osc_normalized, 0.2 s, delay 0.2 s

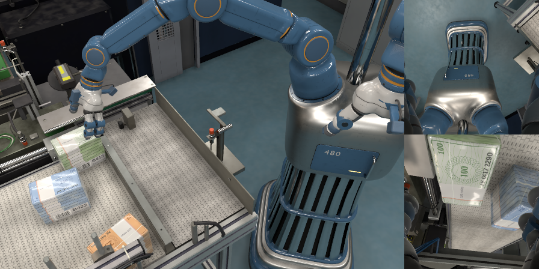R 307 -777 1031, 29 -30 -91, 63 77 -5, 100, tips 0 -62 116, 15 60 117, -15 60 117. L 479 -70 1297, 0 0 -100, 0 -100 0, 115, tips 0 72 116, 15 -71 117, -15 -71 117. Camera 979 -264 1776, -67 -16 -73, -21 98 -2

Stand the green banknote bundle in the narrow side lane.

[0.002, -0.006, -0.003, 0.000, 0.000, 0.000, -0.74, 0.000, 0.000, 0.000, 0.000, 0.000, 0.000, 0.000, 0.000, 0.000, 0.000, 0.000, 0.000, 0.000, 0.000, 0.000, -1.00, 0.000, 0.000, 0.000, 0.000, 0.000, 0.000, 0.000, 0.000, 0.000]
